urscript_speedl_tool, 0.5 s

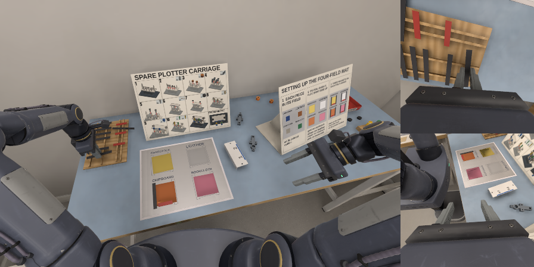R 288 494 261, -73 68 -5, -5 1 100, 65. L -428 616 407, 0 100 1, 34 1 -94, 12. Base. Head -3 50. Camera 664, 0 77 64, 100 0 0

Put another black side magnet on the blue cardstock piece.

speedl(in_tool([-0.001, 0.000, 0.000, 0.00, 0.00, 0.00]), a=5) # right
rq_move(105) # right
speedl(in_tool([0.177, 0.176, -0.007, 0.03, -0.03, -1.00]), a=5) # left
rq_move(234) # left
set_base([0.000, 0.000, 0.000])
set_head([0.00, 0.00])
